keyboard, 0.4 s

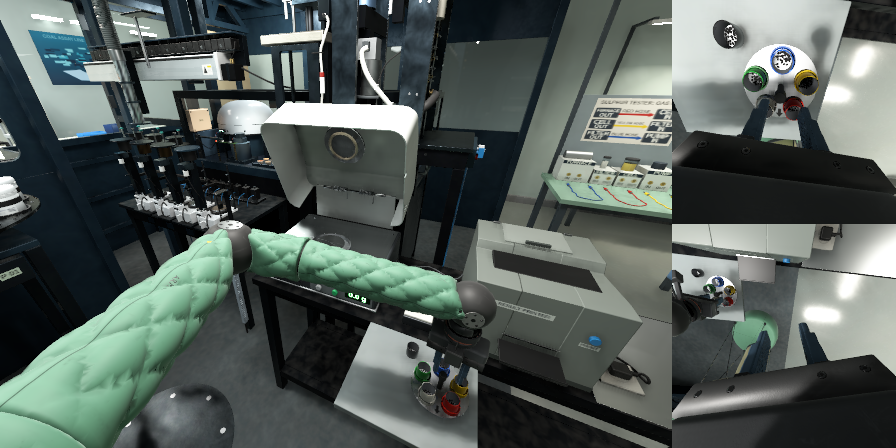R 527 245 296, -1 100 0, 99 1 -12, 41. L 255 578 368, 0 100 0, 84 0 -55, 41. Base. Head 2 28. Camera 1419, 0 47 88, 100 0 0

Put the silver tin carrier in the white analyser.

L> a2 f1 w8 q1
